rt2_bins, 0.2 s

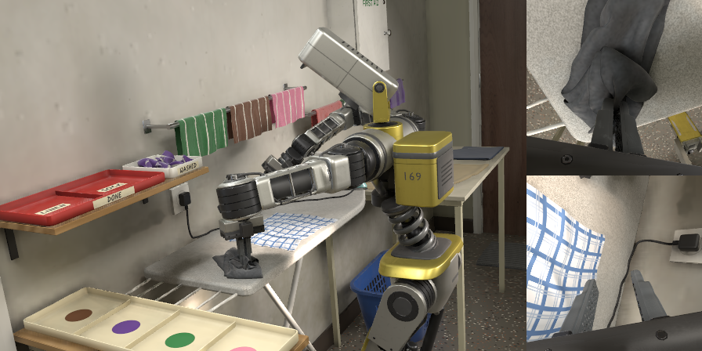R 473 -18 1008, 57 48 -67, 51 43 74, 40. L 344 266 916, 0 0 -100, -57 -82 0, 5. Base. Camera -568 1483 1513, 55 -80 -24, -84 -54 -10

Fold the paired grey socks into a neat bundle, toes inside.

0 128 128 128 128 128 128 161 124 128 127 128 128 128 255 128 128 128
